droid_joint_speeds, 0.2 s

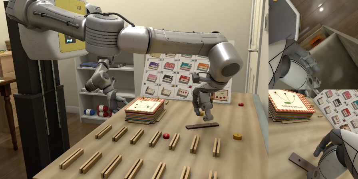R joints 70 31 -66 55 113 -82 -90, 694 -129 889, 1 -1 -100, -52 86 -1, 23, tips 15 23 122, 17 78 123, 7 47 81, -11 43 71. L joints -14 51 -75 128 -36 -70 -92, 273 230 753, 94 0 -34, 34 0 94, 14, tips 16 -36 134, 25 -66 136, 6 -66 135, -11 -67 131. Torso joints 772. Base. Camera 778 -937 1198, -36 90 -25, 93 37 -4

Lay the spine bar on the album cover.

[-0.01, 0.03, 0.00, 0.05, 0.00, 0.01, 0.01, 0.78, 0.000, 0.000, 0.000, 0.000, 0.000, 0.000, 0.000, 0.000, 0.000, 0.000, 0.000, 0.000, -0.01, -0.01, -0.01, 0.00, -0.02, -0.02, -0.01, 0.86, 0.000, 0.000, 0.000, 0.000, 0.000, 0.000, 0.000, 0.000, 0.000, 0.000, 0.000, 0.000, 0.000, 0.000, 0.000, 0.00]
